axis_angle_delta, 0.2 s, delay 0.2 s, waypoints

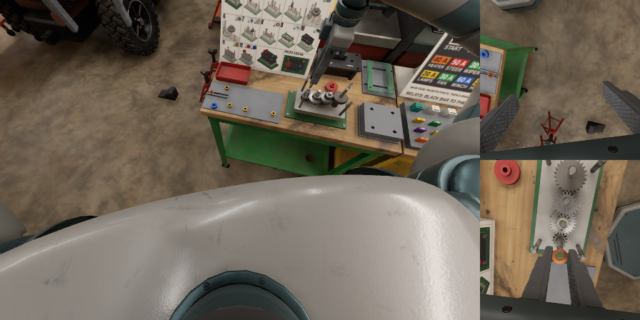R 520 -346 147, 0 0 -100, -91 40 0, 23. L 657 267 295, 0 0 -100, 0 100 0, 128. Head -10 69. Camera 110 -11 557, 35 -6 -93, -17 -98 0

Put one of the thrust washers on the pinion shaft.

right position: -0.1 -0.3 -1.3; rotation: -0.91 0.09 -0.41 0.4; gripper: 0.0
left position: 0.0 0.1 0.0
head: -0.6 -0.5
